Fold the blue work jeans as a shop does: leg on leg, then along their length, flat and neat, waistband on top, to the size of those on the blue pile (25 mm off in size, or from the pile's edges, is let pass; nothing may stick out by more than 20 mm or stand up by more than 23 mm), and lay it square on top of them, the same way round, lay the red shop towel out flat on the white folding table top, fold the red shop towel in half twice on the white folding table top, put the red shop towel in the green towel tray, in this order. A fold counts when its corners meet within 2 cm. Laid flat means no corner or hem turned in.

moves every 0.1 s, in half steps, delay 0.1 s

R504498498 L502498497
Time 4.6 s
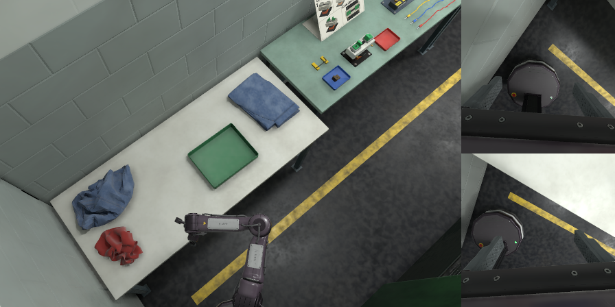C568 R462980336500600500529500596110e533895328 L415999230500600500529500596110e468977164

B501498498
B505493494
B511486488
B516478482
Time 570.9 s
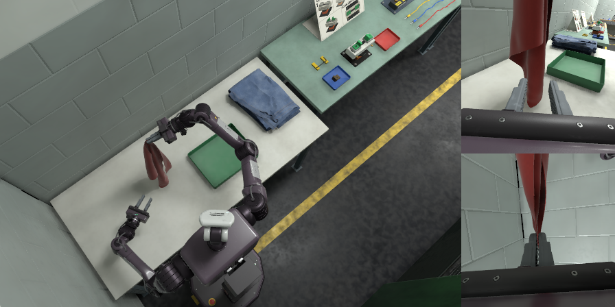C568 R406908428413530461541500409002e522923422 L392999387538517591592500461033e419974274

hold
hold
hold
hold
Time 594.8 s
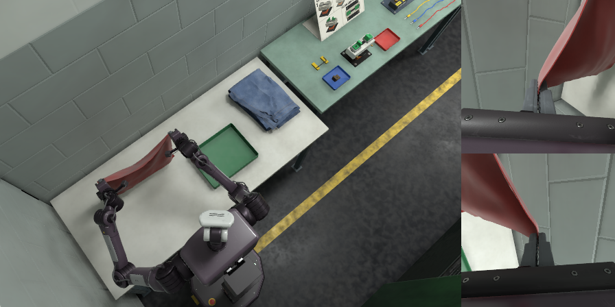C568 R426944456448557564464418544002e514970382 L345947393448557564536582456002e385951283

hold
hold
hold
hold
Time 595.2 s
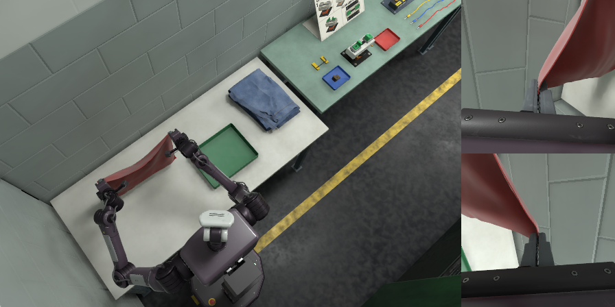C568 R426944456448557564464418544002e514970382 L345947393448557564536582456002e385951283

hold
hold
hold
hold
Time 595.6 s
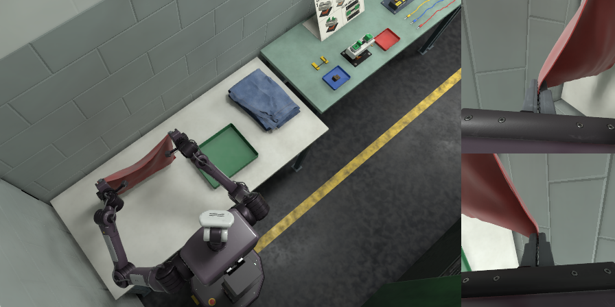C568 R426944456448557564464418544002e514970382 L345947393448557564536582456002e385951283

hold
hold
hold
hold
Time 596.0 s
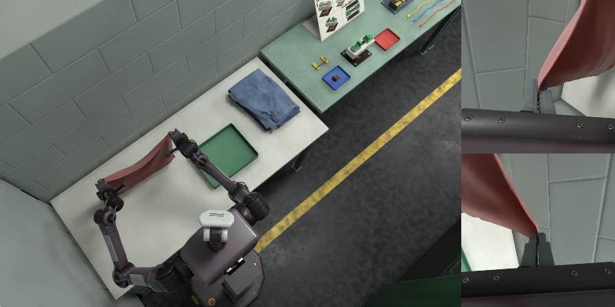C568 R426944456448557564464418544002e514970382 L345947393448557564536582456002e385951283

hold
hold
hold
hold
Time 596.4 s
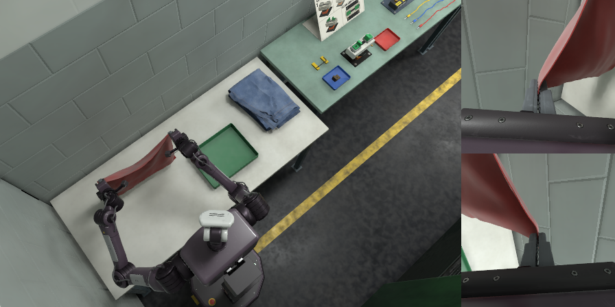C568 R426944456448557564464418544002e514970382 L345947393448557564536582456002e385951283

hold
hold
hold
hold
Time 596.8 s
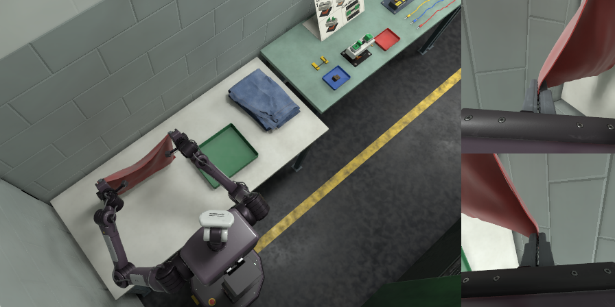C568 R426944456448557564464418544002e514970382 L345947393448557564536582456002e385951283

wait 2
R485522533 L477520530
R464544567 L451544561
R450552577e457480514 L438550569
R455552566 L446548558
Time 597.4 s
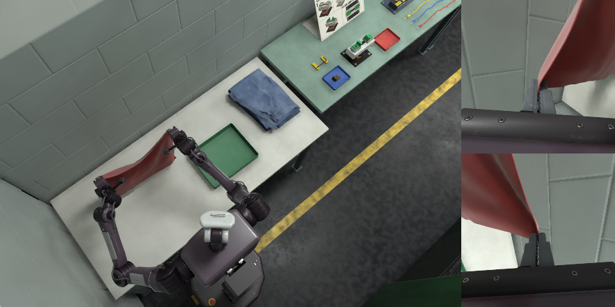C568 R420951465448558564464418544002e509967384 L338953402449558564537582455002e383948288

R494556513500500500500 L490554508500500500500
R539562456 L534562453
R560568429500500500500 L557568427
R559570431498500499500 L557572430498500499500
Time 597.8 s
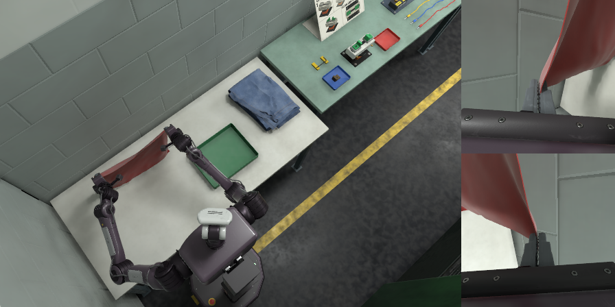C568 R421965465449558563463418545002e518972378 L337967401449558563537582455002e385951277

R553578444e559524448 L549578442
R546584449497500498500 L549580449
R544580445 L550582444498500499500
R549576439498502499500 L553584439497500498500
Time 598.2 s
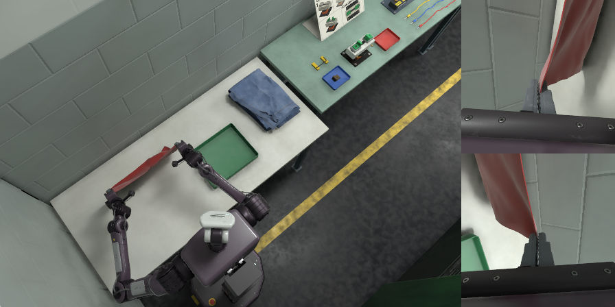C568 R431980453449559562462419546002e529976369 L348982389449559563538581455002e387952265

R552574434498502499500 L557578434
R554576435497500498500e561498449 L557574434
R553580437 L552576438497502501500
R549582439498500499500 L549578442
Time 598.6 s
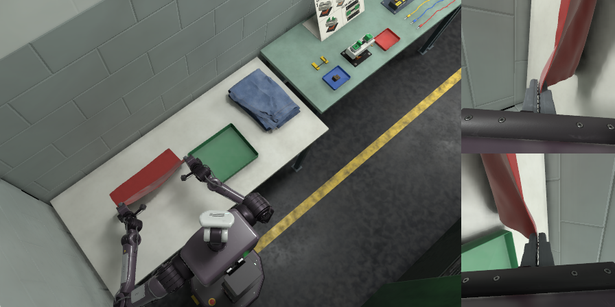C568 R442997439450561562462421547002e546977358 L359999375450560562539580454002e390949252

R549580442498500499500 L550576444498500499500
R548578443497500498500 L553576444498498499500
R549576442e538484458 L553576439498500499500
R552574441498500499500 L553576437498500499500
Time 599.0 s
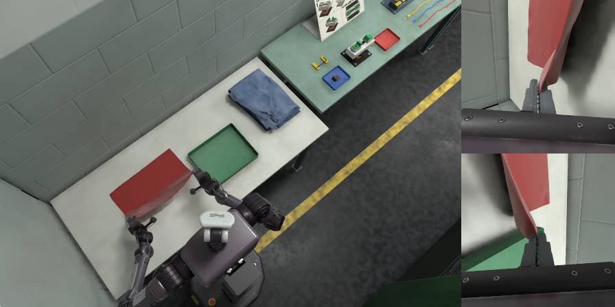C568 R453999426451562561461422548002e558973349 L370999362451562561539579452002e394950245

R552574438 L551574435498500499500
R549572439498500499500 L550574437497500498500
R546564439497502498500 L548564440
R543552440 L543548444
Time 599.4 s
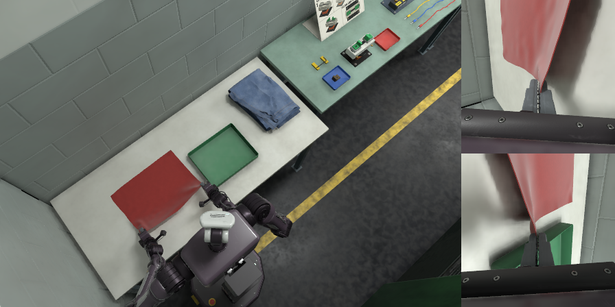C568 R465999411451563560460423549002e567968339 L383999346452564560540577451002e401953240

R544538438498500499500 L542534449498500499500
R546524442 L544526450
R544516450 L544518453
R539514456 L540510455
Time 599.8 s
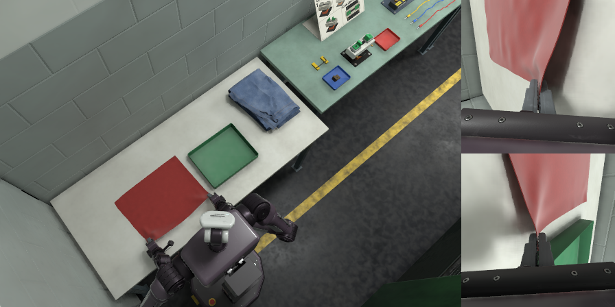C568 R473999399452564560459423550002e572964335 L391999336452564560541577450002e404953238

R536512461 L536506457
R535508463 L534504458
R532506466 L527506463
R527504470 L524506468
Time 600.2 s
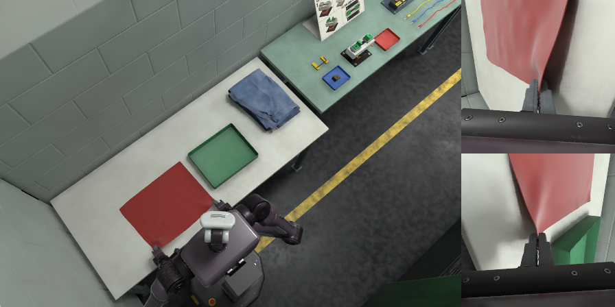C568 R481999390452564560459423550002e577959331 L399999326452564560541577450002e407952234

R520502475 L521504476
R515500481 L517502482
R510500490 L510502490
L504500498
